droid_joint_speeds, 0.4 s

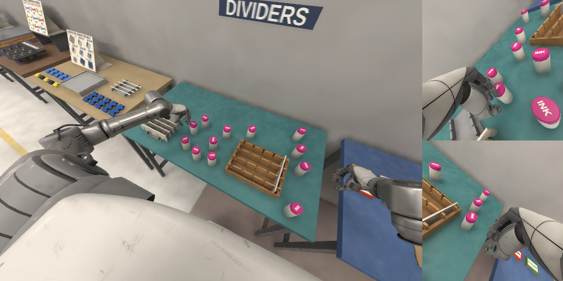R joints 76 86 -124 128 2 -41 112, 513 -358 172, 0 0 -100, 100 0 0, 16, tips 16 35 134, 26 67 135, 7 67 135, -11 44 71. L joints 13 62 -26 105 60 -49 2, 593 418 117, 1 -2 -100, -89 46 -1, 18, tips 16 -34 135, 26 -67 135, 7 -68 136, -11 -44 71. Torso joints 905. Base. Camera 122 30 735, 54 24 -80, 41 -91 0

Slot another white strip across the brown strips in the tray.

[0.00, 0.00, 0.00, 0.00, 0.00, 0.00, 0.00, 0.84, 0.000, 0.000, 0.000, 0.000, 0.000, 0.000, 0.000, 0.000, 0.000, 0.000, 0.000, 0.000, -0.05, 0.07, 0.14, -0.44, 0.10, 0.14, 0.00, 0.82, 0.000, 0.000, 0.000, 0.000, 0.000, 0.000, 0.000, 0.000, 0.000, 0.000, 0.000, 0.000, 0.000, 0.000, 0.000, 0.000]
